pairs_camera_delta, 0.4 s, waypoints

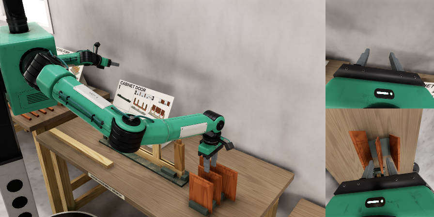R 192 233 1305, 3 89 46, -66 36 -66, 38. L -306 -280 2015, 62 5 78, 74 28 -61, 60. Base. Camera 1775, -3 -89 -46

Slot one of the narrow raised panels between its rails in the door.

R: position x=+3 y=+54 z=+28 rotation rx=-0.1 ry=+0.1 rz=+0.0 | L: position x=+0 y=+0 z=+0 | base forward=+0 left=+0 turn_left=+0.0
